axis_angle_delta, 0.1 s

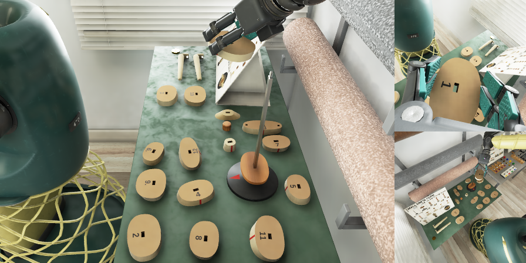R 603 31 398, -54 47 -69, 65 76 0, 76. Base. Camera 678 -607 698, -16 73 -66, 98 22 1

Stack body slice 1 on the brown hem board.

position: 2.3 -0.9 0.6; rotation: 0.00 0.00 -1.00 9.5; gripper: 6.5
